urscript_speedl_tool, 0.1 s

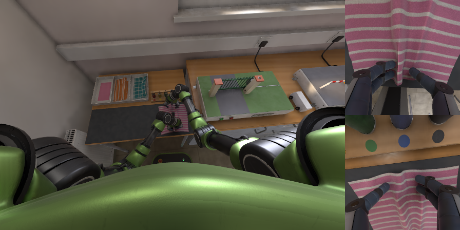R -6 860 460, 1 100 0, 100 -1 7, 52, tips 0 -35 145, 12 33 147, -12 35 147. L 17 861 270, -1 100 0, 100 1 7, 27, tips 0 22 144, 12 -22 146, -12 -23 146. Base. Head -3 66. Camera 877, 0 91 41, 100 0 0

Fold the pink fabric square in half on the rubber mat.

speedl(in_tool([0.000, 0.000, 0.000, 0.00, 0.00, 0.00]), a=5) # right
rq_move(144) # right
set_thumb([0.000, 0.000, 0.000]) # right
set_index([0.000, 0.000, 0.000]) # right
set_middle([0.000, 0.000, 0.000]) # right
speedl(in_tool([0.000, 0.000, 0.000, 0.00, 0.00, 0.00]), a=5) # left
rq_move(205) # left
set_thumb([0.000, 0.000, 0.000]) # left
set_index([0.000, 0.000, 0.000]) # left
set_middle([0.000, 0.000, 0.000]) # left
set_base([0.000, 0.000, 0.00])
set_head([0.00, 0.00])
